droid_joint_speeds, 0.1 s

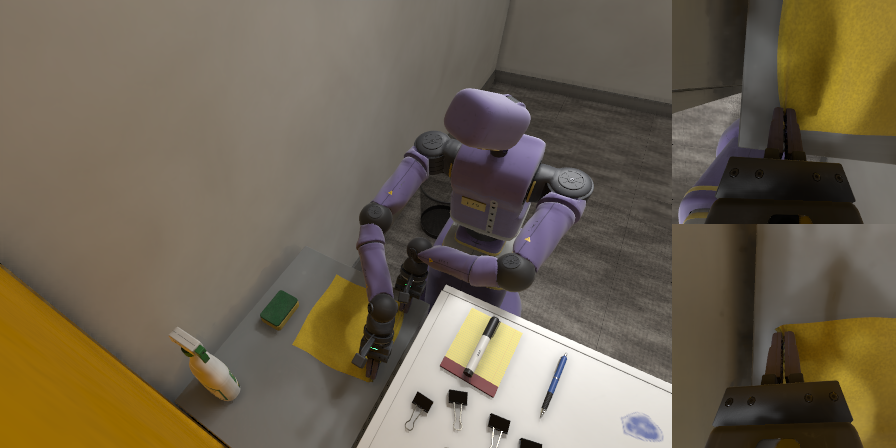R joints 93 17 -97 55 66 -48 39, 589 -71 16, 51 10 -86, 19 -98 0, 2. L joints 97 -2 -107 94 54 -80 107, 393 -82 15, 42 2 -91, 5 -100 0, 2. Torso joints 111. Camera 894 130 970, -52 -42 -75, -54 84 -9

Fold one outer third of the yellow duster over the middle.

[-0.03, 0.12, 0.13, 0.12, 0.10, 0.11, 0.01, 1.00, 0.08, -0.12, -0.02, -0.10, 0.18, -0.22, -0.17, 1.00, 0.000]
